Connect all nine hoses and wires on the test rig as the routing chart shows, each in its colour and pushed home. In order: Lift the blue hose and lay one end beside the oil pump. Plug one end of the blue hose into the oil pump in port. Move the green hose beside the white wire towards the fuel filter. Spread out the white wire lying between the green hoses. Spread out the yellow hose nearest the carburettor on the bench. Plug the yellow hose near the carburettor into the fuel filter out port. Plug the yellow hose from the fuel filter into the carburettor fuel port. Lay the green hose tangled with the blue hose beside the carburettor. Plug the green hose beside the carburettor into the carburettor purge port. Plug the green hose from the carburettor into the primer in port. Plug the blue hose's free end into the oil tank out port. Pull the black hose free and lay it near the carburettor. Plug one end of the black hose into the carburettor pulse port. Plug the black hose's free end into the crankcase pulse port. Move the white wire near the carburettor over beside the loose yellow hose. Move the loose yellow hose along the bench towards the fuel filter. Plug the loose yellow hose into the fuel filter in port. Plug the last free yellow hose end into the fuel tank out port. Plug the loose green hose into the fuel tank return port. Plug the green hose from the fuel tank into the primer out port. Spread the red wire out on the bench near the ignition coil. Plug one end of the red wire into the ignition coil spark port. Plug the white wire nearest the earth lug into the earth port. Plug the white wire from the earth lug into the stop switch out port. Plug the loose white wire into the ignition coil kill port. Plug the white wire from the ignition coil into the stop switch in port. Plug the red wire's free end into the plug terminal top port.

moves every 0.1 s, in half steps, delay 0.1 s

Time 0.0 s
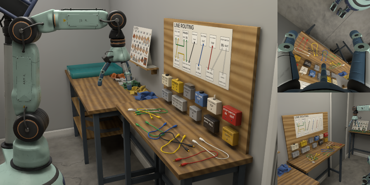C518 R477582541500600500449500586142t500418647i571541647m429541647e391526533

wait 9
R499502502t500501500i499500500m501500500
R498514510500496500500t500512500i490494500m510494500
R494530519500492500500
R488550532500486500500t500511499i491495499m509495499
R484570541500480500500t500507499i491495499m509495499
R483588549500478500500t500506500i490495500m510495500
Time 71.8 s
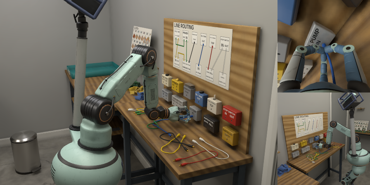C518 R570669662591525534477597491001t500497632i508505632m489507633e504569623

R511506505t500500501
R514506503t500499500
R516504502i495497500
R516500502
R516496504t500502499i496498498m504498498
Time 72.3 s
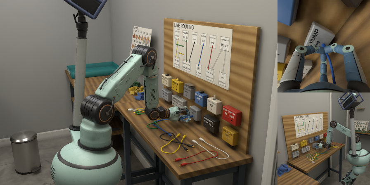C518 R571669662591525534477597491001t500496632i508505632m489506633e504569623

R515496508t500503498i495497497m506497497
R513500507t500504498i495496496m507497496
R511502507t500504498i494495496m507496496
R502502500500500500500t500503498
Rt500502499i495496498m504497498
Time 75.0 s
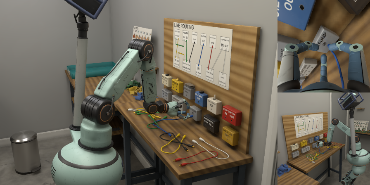C518 R568661661589530533472595489029t500478633i520512633m480512632e500560618

R464470485488500532500
R466472488489500530500
R474478490490500526500
R481484495493500519500
R490490498496500509500
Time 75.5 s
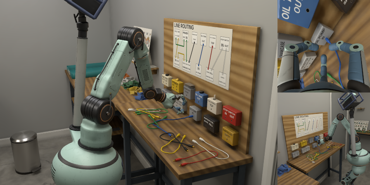C518 R559654657578555529449584481030t500477633i520512633m480512632e488544605

R496498499499500504500
hold
R502500500
R500500500500502502500t500506500i495497500m504497500
R496500499504506507500
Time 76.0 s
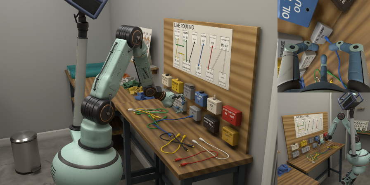C518 R558653657577557529446582480030t500477633i520512633m480512632e486542603

R490502500510510517500m504497500
R482506496516520528500t500504500i495497500m504498500
R475508494520530538500t500503500i495497500m504498500
R467508492524538545500t500503500i495497500m504498500
R463508491525544549500t500504500i495497500m504498500
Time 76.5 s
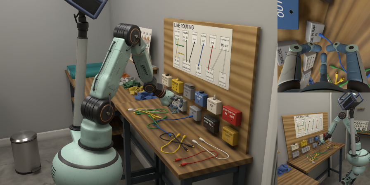C518 R553655656566571524426568502014t500485633i513507633m486508633e484540600

R461506493526550547500t500504500i495497500m504498500
R460506496524554545500t500505500i495497500m504498500
R460506496521558540500t500505500i495497499m504497500
R460504495520560538500t500505500i496498499m504497500
R459506492518562537500t500505500m505497500
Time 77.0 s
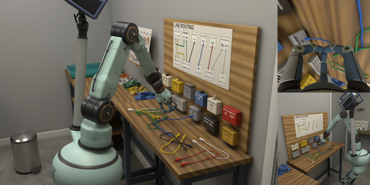C518 R542657654543589516421529554001t500491633i506504633m491505633e481537597

R459506492516564535500t500501499m502499499
R458504494513564532500t500506495i491494493m508496493
R458502494509566531500t500513489i482489484m516491485
R458504494507568530500t500519484i476486474m523487476
R457510492506570528500t500519484i476485473m524487475
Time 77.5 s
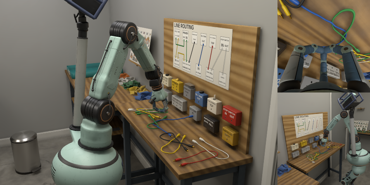C518 R531658653525597509458502591000t500493632i505503633m493503632e480536596

R457518490502568525500
R457524490500568525500
R463528493499564520500
R468526494498554516500
R476520496497540512500
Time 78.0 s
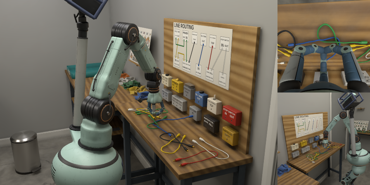C518 R519664650504600502526497596000t500494632i504503632m494503632e482538599

R484514498499526506500
R492506498500512502500
hold
R500500500500500502500
hold
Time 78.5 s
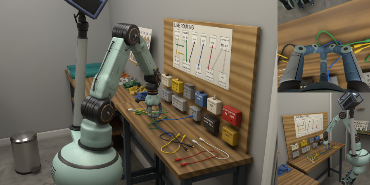C518 R515666650500600500542500591000t500494632i504503632m494503632e483539601

hold
R500514500
R500528500
R500538498
R502540499
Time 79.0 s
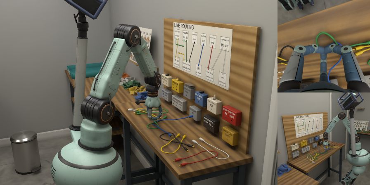C518 R515669650500600500542500591000t500494632i504503632m494503632e484541602

R502542499
R500540500
R491532496
R482522489
R473510485
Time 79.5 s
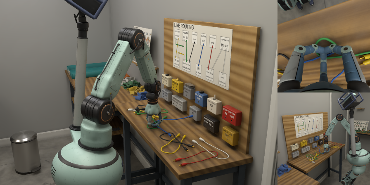C518 R515680649500600500542500591000t500494632i504503632m494503632e488545608

R467504482
R465502481
R467502482
R467502482
R467502482
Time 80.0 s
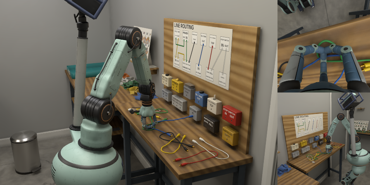C518 R506681644500600500542500591000t500494632i504503632m494503632e485543606

R466498479
R470490480
R482470489
R493450496
R498440500
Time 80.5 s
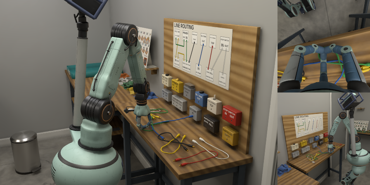C518 R499678640500600500542500591000t500494632i504503632m494503632e481539602

R500440502
R500452502500500500500
R500468502
R500484502
hold
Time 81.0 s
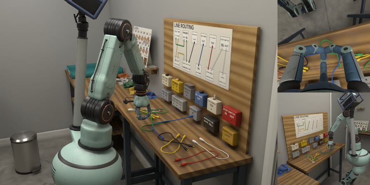C518 R499664640500600501542499591000t500494632i504503632m494503632e474533592

hold
hold
hold
R510492511
R525486526
R542480549
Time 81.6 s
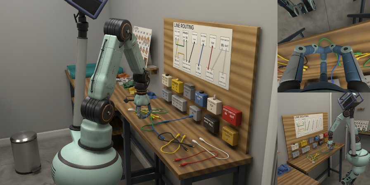C518 R500662642500600500542500591000t500494632i504503632m494503632e474533592

R555478569
R568486584
R573498591
R566516584
R553530570
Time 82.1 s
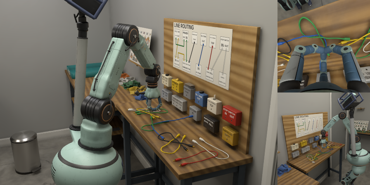C518 R517659663499600500542501591000t500494632i504503632m494503632e482540603

R539532551
R526524531
R512514511
hold
R500500500
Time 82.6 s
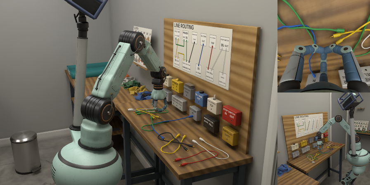C518 R525666672500600500542500591000t500494632i504503632m494503632e489549614

hold
hold
hold
R500516500
R500532500
R502544499
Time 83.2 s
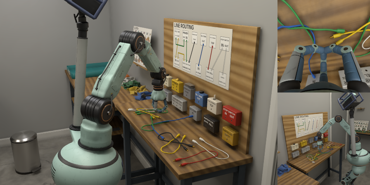C518 R525667672500600500542500591000t500494632i504503632m494503632e489550614

R502546499
R502548499
R500544502
R485530503
R468516503
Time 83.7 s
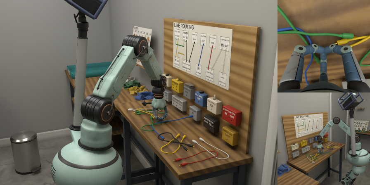C518 R525680672500600500542500591000t500494632i504503632m494503632e493556619

R458506502
R456504502
R456502504
R457502506
R459500509
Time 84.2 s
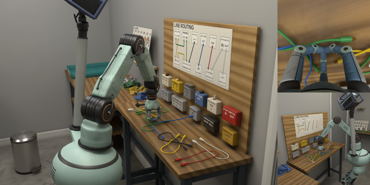C518 R514681673500600500542500591000t500494632i504503632m494503632e489554620

R458500511
R458500511
R458500511
R459500509
R459500509
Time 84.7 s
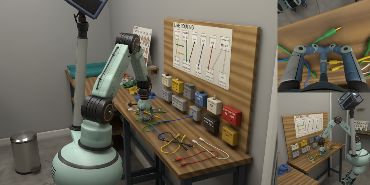C518 R502681676500600500542500591000t500494632i504503632m494503632e484553622

R461498509
R463494510
R472476506
R485454503
R496440501
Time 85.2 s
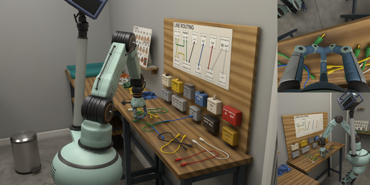C518 R494679678500600500542500591000t500494632i504503632m494503632e478551622

R500436502
R502446500
R502460500
R500480500
R500494500
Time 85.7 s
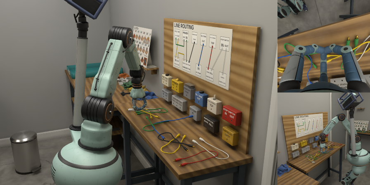C518 R493664678500600500542500591000t500494632i504503632m494503632e475544615

hold
hold
R500500500
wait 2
R502498500500490500500t500515487i479487478m521489479
R503494503500476500500t500503494i493495490m508496490
R507488506500460500500t500488501i510505499m492506499
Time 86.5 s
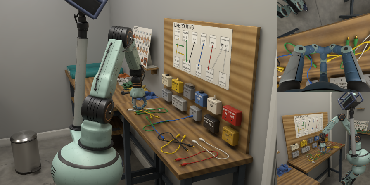C518 R493663678500600500539500592000t500494632i504503632m494503632e475544615

R508486508500446500500t500482501i516509500m485509501
R510486509500434500500i515509502
R510486509500428500500
R512486511500426500500
R512488509500426500500m499501500
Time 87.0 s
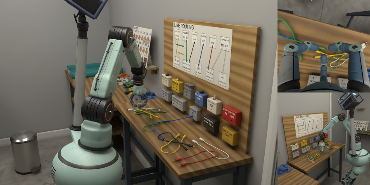C518 R496660680500600500487500599030t500477633i519511632m480511633e476544614

R512492509500424500500
R512494509500424500500
R512494509500424500500
R514494510500426500500
R512496509500426498500
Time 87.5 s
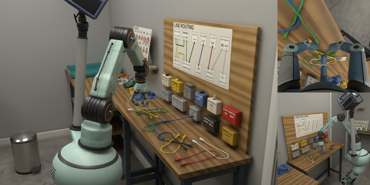C518 R499657683499600500426499567032t500476633i521512633m479512633e477545615

R512498511500424498500
R512502511500426500500
R512508509500428500500
R510510509500432500500
R508510508500440500500
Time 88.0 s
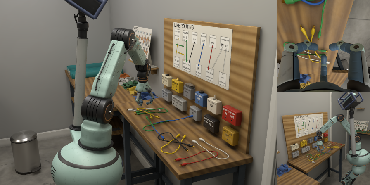C518 R502657685500600500400500503032t500476633i521512633m479512633e478547617

R507508506500456500500
R505506503500472500500
R502504500500486500500
hold
R500500500
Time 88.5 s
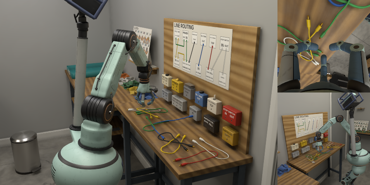C518 R504659687500600499406499467032t500476633i521512633m479512633e479548619

hold
hold
R500512498500504500500
R500528498500510500500
R502546499500516498500
R503556497502518499500
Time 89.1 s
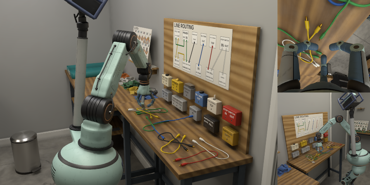C518 R504664686500600500404500472032t500476633i521512633m479512633e480549620

R501558494502516500500
R501556494500514500500
R500544498500510500500
R500534500
R500526500
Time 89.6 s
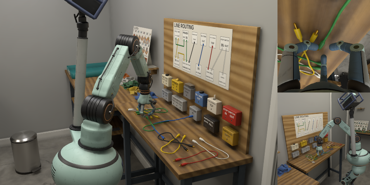C518 R505678685500600500401500484032t500476633i521512633m479512633e483555625

R500520500
R500512500
Rt500505502i495497500m505497500
Rt500500501i498499499m501499499
Rt500502500i495497497m505497497
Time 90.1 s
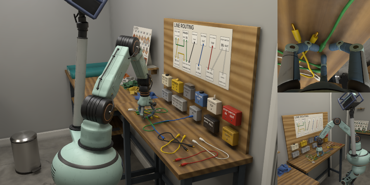C518 R505680686501600501401501484027t500480631i519511633m481511633e483557627

Rt500505498i491495495m509495495
Rt500507497i489493493m512494493
Rt500506498i491495495m509495495
Rt500506498i494495496m506497497
Rt500507498i496495498m504497499
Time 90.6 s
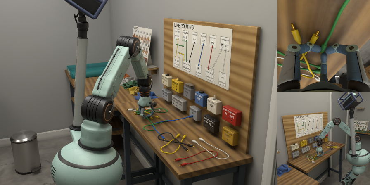C518 R505680686501600500401501484011t500483630i510508628m490506627e483557627

Rt500508497
Rt500509496i496494498m504497499
hold
hold
Ri497492497m503497499
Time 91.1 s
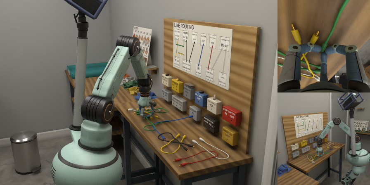C518 R505680686501600500401501484009t500484632i509508629m492505628e483557627

hold
R499496496
R499482496
R499468496500498500500t500509493i498492497m502498499
R499458494t500507494i501493499m499500501
R501450486500494500500i502494499
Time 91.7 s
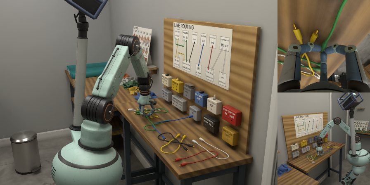C518 R505677685500600500401500483008t500484633i509507630m492504628e483555625

R505440481500490500500
R506432477t500506496i502494499m499501501
R504428474501498502500i499493497m500501500
R504426476503502503500t500505496i496492495m501500499
R505426479506508501500t500506496i493492494m502499499
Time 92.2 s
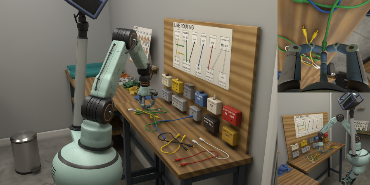C518 R505660680500600501402500478010t500486631i513508632m491505629e480545614

R503424480506512501500t500504500i491498496m505497497
R500422482506514501500t500497505i501505505m498501504
R500530508498494500500t500499505i499502504m500500504
Rt500500504i498501503
Rt500503501i497499501m503498501
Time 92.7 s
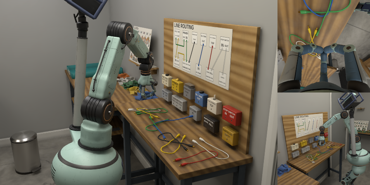C518 R506643675500600507401501486003t500490630i508504630m492505630e477539605

Rt500505501i496498501m504498501
Rt500505500m504498500
R500502502500506500500t500487501i511506499m489506499
R499506512498516500500t500483499i514508498m486508498
R496508518498528501500
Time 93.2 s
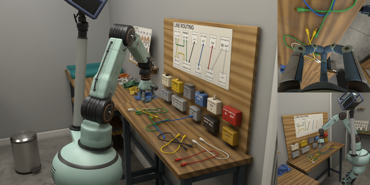C518 R506651677500600504402500483002t500491634i508505634m492505634e478541608

R492510523498544501500
R492512533498556501500
R490512541498566501500
R488510540500570502500
R489506538500572500500
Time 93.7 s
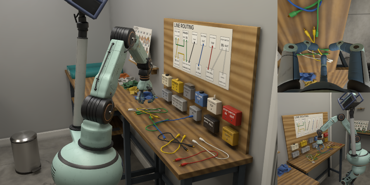C518 R504654684500600502402499520032t500475633i521512632m480512632e478545615

R488504540498572500500
R488504542498572501500
R490506543500572502500
R490510543500572500500
R491512539500566500500
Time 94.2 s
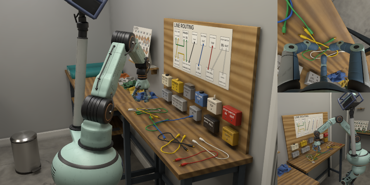C518 R501655695500600500436500577032t500475633i521512632m479512632e478551623

R492514535500560500500
R493514529500548500500
R493512519500534500500
R496506509500518500500
R499502504
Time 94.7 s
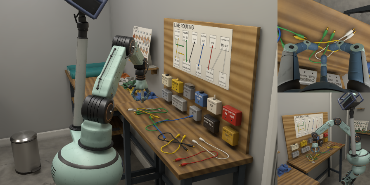C518 R499659704500600499486501599032t500475633i521512632m479512632e477557630

hold
hold
hold
hold
R497514497
R491530496500496500500
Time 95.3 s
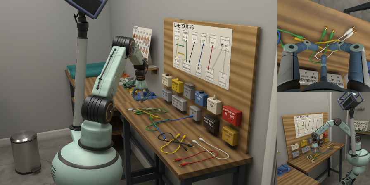C518 R499659705500600500491500600032t500475633i521512632m479512632e477558631

R484546496500490500500
R482558498502488500500
R484562496502488500500
R489556495500490500500
R492546498500494500500
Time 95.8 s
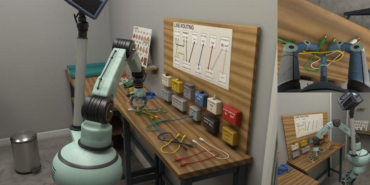C518 R495672704500600500483500599032t500475633i521512632m479512632e477561634

R498534501
R500524500
R500518498
R500512498m499500501
hold
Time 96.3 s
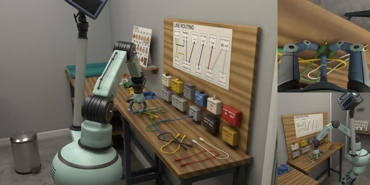C518 R494681704500600500480500598032t500475633i521512632m480512632e478565637

hold
Rt500507499i495498500m504498501
Rt500512500i490495501m509495501
Rt500508500i493496501m507496501
Rt500501499i497498498m503498498
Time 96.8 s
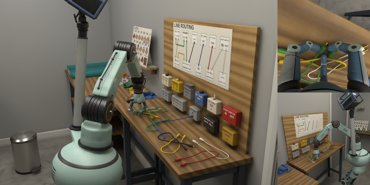C518 R494681704500600501480499598020t500483633i515509633m483510633e478565637

Rt500505496i493495494m508495495
Rt500509494i488493491m512493492
Ri490494493m511494494
Rt500506497i494495496m508496496
Rt500507497i494494495m508495495
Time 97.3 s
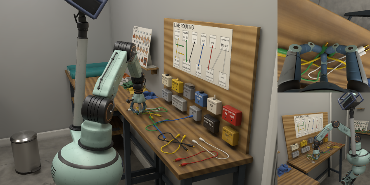C518 R494681704500600500480500598011t500485631i509508630m488507631e478565637

Ri494493495m509494494
Rt500508496i493493494
hold
hold
R488494497
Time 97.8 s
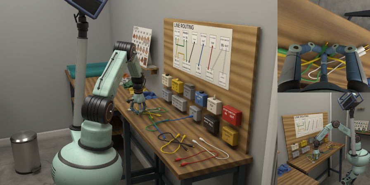C518 R494681704500600500480500598010t500486631i508508630m488507631e478565637

R477486492
R464484487500498500500t500506497i496494496m507495495
R455488483t500505498i498494497m506496496
R449492482
R447494481
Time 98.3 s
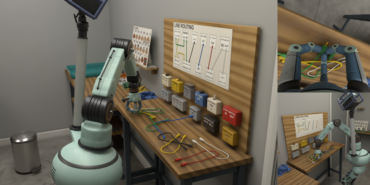C518 R486678701500600501479500598010t500486631i508508630m489508631e475561635

R447494481
R445496481500498500500
R446494483
R447494481498498501500
R447496481498498501500
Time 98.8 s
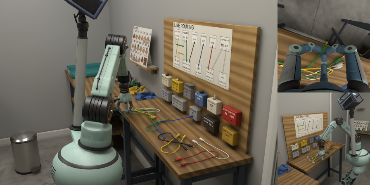C518 R473677696501600501479499598010t500486632i508508631m489508631e468555632

R447496481
R447494479500498500500
R447494479500496500500
R445494479
R447494479500498502500
